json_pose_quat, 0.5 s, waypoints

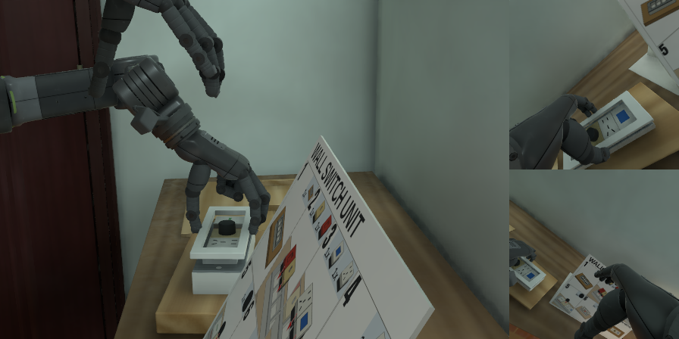R 435 -164 333, 0 0 -100, 100 0 0, 96, tips 15 -12 123, 21 106 124, 4 106 125, -13 107 122, -28 104 102. L 499 63 98, 1 -1 -100, -99 12 -1, 67, tips 16 -6 125, 24 -88 126, 6 -88 125, -10 -43 56, -22 -41 51. Base. Camera 507 -849 422, 4 97 -26, 100 -5 -3
{"right": {"position": [0.435, -0.164, 0.333], "rotation": [0.001, -0.707, -0.707, 0.001], "gripper": 0.096, "thumb": [0.015, -0.012, 0.123], "index": [0.021, 0.106, 0.124], "middle": [0.004, 0.106, 0.125], "ring": [-0.013, 0.107, 0.122], "little": [-0.028, 0.104, 0.102]}, "left": {"position": [0.499, 0.063, 0.098], "rotation": [0.001, -0.665, 0.747, -0.005], "gripper": 0.067, "thumb": [0.016, -0.006, 0.125], "index": [0.024, -0.088, 0.126], "middle": [0.006, -0.088, 0.125], "ring": [-0.010, -0.043, 0.056], "little": [-0.022, -0.041, 0.051]}, "base": [0.000, 0.000, 0.000]}

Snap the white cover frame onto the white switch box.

{"left": {"position": [0.498, 0.064, 0.079], "gripper": 0.052, "thumb": [0.017, -0.023, 0.124], "index": [0.023, -0.078, 0.125], "middle": [0.006, -0.079, 0.124], "ring": [-0.010, -0.042, 0.056], "little": [-0.021, -0.041, 0.052]}}
